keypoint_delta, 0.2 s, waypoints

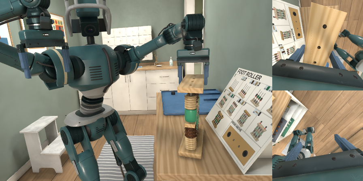R -275 63 563, 0 100 0, -67 0 -74, 110. L 205 151 678, 0 100 0, -93 0 36, 79. Base. Camera 408, -2 25 97, 100 7 0

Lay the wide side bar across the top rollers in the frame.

R500500500 L500500500509500497491500504
